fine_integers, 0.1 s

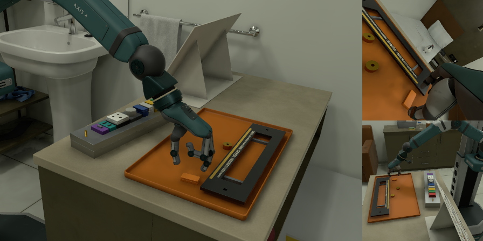R 61 -723 52, -10 -1 -100, 12 -99 0, 30, tips 15 15 124, 15 78 126, 6 43 74. Base. Camera -567 -992 475, 82 39 -43, 46 -89 6
6106,-72275,5211,31251,1863,-1552,3037,1496,1519,12410,1531,7783,12566,602,4329,7432,0,0,0

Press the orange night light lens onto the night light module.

6124,-72106,4894,31251,1858,-1552,3047,1482,1568,12430,1524,7802,12567,602,4331,7443,-23,0,-5
